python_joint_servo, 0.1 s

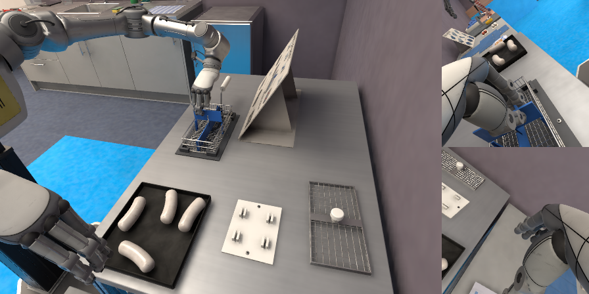R joints 60 64 -35 115 -118 92 -126, 585 -219 258, 0 0 -100, 100 0 0, 104, tips 9 -10 133, 25 112 135, 7 113 135, -11 113 131. L joints 37 76 -37 93 127 -78 -76, 537 403 94, -6 -15 -99, 4 99 -16, 0, tips 17 -43 134, 27 -56 136, 7 -57 135, -12 -47 60. Torso joints 749. Base. Camera 873 -338 583, -27 73 -63, 95 29 -7
right.servo_j([1.051, 1.124, -0.605, 2.009, -2.061, 1.603, -2.197])
right.gripper.move(0.104)
right.move_thumb(0.009, -0.010, 0.133)
right.move_index(0.025, 0.112, 0.135)
right.move_middle(0.007, 0.113, 0.135)
right.move_ring(-0.011, 0.113, 0.131)
left.servo_j([0.641, 1.330, -0.643, 1.626, 2.214, -1.357, -1.319])
left.gripper.move(0.000)
left.move_thumb(0.017, -0.043, 0.134)
left.move_index(0.027, -0.056, 0.136)
left.move_middle(0.007, -0.057, 0.135)
left.move_ring(-0.012, -0.047, 0.060)
torso.move(0.749)
base.move(0.000, 0.000, 0.000)

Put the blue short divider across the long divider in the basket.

right.servo_j([1.052, 1.124, -0.605, 2.009, -2.060, 1.604, -2.197])
left.servo_j([0.641, 1.353, -0.661, 1.645, 2.224, -1.312, -1.301])
left.gripper.move(0.001)
left.move_thumb(0.023, -0.069, 0.122)
left.move_index(0.022, -0.042, 0.129)
left.move_middle(0.006, -0.045, 0.129)
